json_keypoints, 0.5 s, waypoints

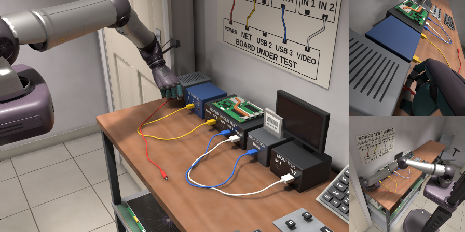R 615 265 21, 15 0 -99, 1 -100 0, 0, tips 17 35 106, 19 55 108, 7 45 62, -10 43 56, -22 42 51. Base. Camera 45 -872 637, 39 79 -47, 88 -47 -5
{"arm": {"points": [596.4, 265.1, 140.0, 614.5, 274.8, 21.4, 614.6, 254.8, 21.4], "thumb": [17.3, 35.4, 105.6], "index": [19.5, 54.5, 107.9], "middle": [6.6, 45.3, 62.2], "ring": [-9.7, 43.4, 55.9], "little": [-21.7, 41.8, 50.8]}, "base": [0.0, 0.0, 0.000]}

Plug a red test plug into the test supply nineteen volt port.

{"arm": {"points": [607.0, 266.0, 140.6, 626.2, 274.7, 22.1, 625.8, 254.7, 22.2], "thumb": [20.6, 54.6, 93.5], "index": [23.2, 35.5, 92.9], "middle": [6.6, 45.4, 62.2], "ring": [-9.8, 43.4, 55.9], "little": [-22.2, 41.7, 51.1]}, "base": [0.1, 0.0, 0.000]}
